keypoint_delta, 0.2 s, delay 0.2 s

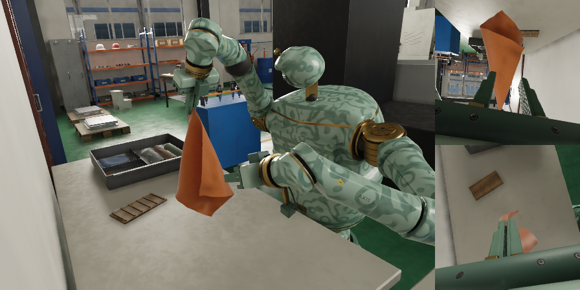R -86 160 797, -26 86 43, 85 -1 53, 2. L 27 298 630, -54 39 75, -83 -12 -54, 38. Base. Camera 570, -2 32 95, 100 7 0

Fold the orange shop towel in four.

R502503498499494508492495503 L507558485499462516500456516 B500500500
